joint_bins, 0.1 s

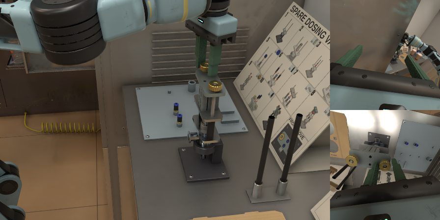R joints 116 49 -89 73 -87 97 -166, 571 -383 240, 0 0 -100, -18 98 0, 34. L joints 65 117 -4 142 -40 17 1, 332 211 546, 70 -70 -14, -70 -71 7, 110. Torso joints 467. Base. Camera 210 -1063 646, 30 77 -56, 93 -35 2

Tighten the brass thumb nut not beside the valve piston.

128 128 128 128 128 128 128 79 128 128 128 128 128 128 128 255 128 128 128 128
